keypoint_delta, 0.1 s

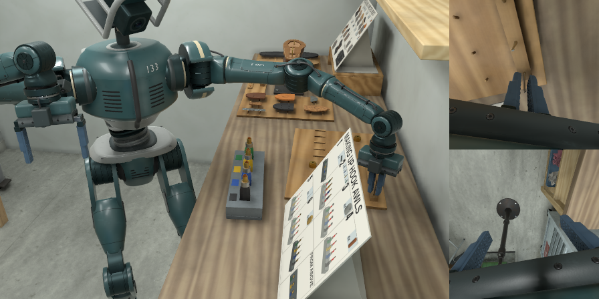R -373 450 803, 5 99 -13, 100 -4 9, 110. L 417 699 1011, 0 100 0, 77 0 -64, 12. Base. Camera 1565, -1 48 87, 100 2 0

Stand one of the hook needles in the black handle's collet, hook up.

L500500500491500507509500493 B500500500
